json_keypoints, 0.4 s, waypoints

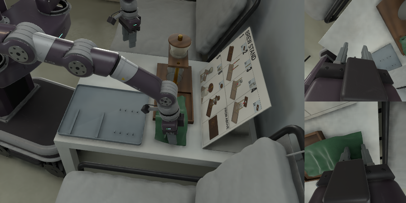R 672 -63 16, 21 4 -98, 19 -98 0, 36. L 363 249 142, 0 0 -100, 79 -62 0, 44. Base. Camera 743 -652 844, -18 65 -74, 94 34 6
{"right": {"points": [646.5, -67.8, 133.3, 666.3, -35.1, 16.1, 676.8, -90.5, 16.0]}, "left": {"points": [363.1, 248.8, 261.7, 388.3, 228.9, 141.7, 338.1, 268.6, 141.7]}, "base": [0.0, 0.0, 0.000]}

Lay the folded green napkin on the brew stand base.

{"right": {"points": [646.0, -66.3, 131.1, 666.1, -35.2, 13.9, 676.1, -87.6, 13.8]}, "left": {"points": [363.1, 248.8, 261.6, 388.3, 228.9, 141.6, 338.0, 268.6, 141.6]}}
